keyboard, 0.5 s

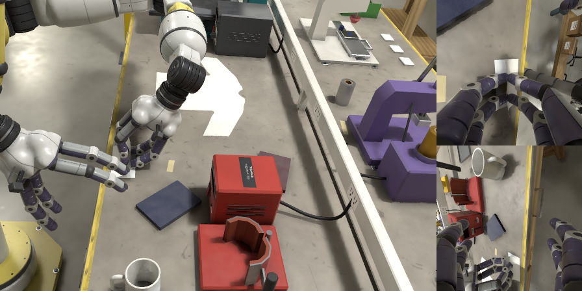R -243 841 751, 64 77 5, -76 64 -6, 202, tips 29 -117 235, 29 117 235, -29 117 235, -29 -117 235. L -181 929 1023, -49 87 -9, -86 -50 -11, 0, tips 29 6 234, 29 -12 237, -29 -11 236, -29 7 233. Camera 1842, 8 64 76, 99 -12 0

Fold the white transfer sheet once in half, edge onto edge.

L> a28 s12 e2
